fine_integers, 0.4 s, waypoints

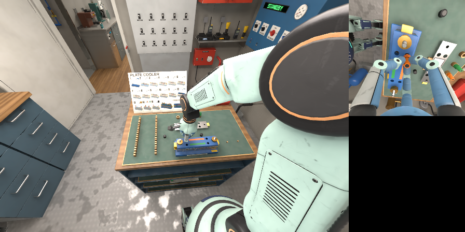R 374 110 131, 0 0 -100, 96 -28 0, 9, tips 0 -12 146, 11 6 146, -11 6 147. Base. Head -5 49. Camera 46 204 680, 66 -5 -75, -8 -100 0
37393,11006,13085,25117,18853,16,933,0,-1208,14629,1141,633,14620,-1122,630,14658,0,0,0,-797,8490

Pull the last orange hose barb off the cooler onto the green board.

39197,11202,15019,24952,19076,6,0,0,-134,14058,-252,-79,13820,444,-254,13709,1,-7,0,-800,8490
